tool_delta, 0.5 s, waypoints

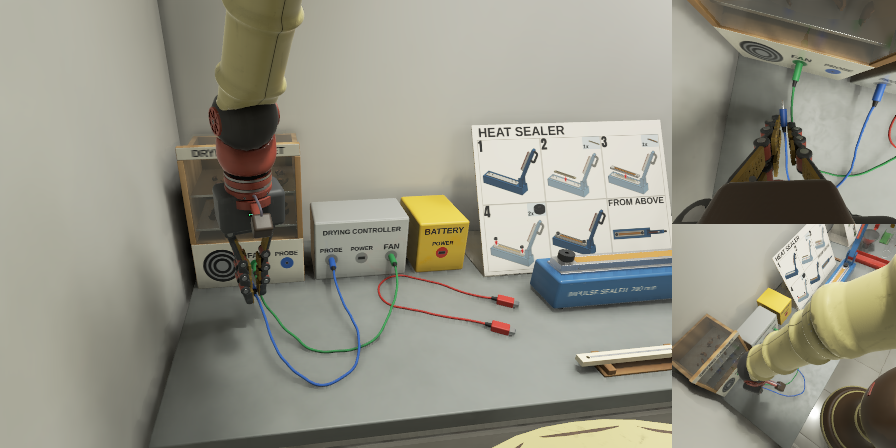R -131 387 574, -6 99 13, 91 0 40, 10. Base. Camera 461, 0 44 90, 100 0 0

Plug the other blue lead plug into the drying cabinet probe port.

R510551507496502524490 B500501501
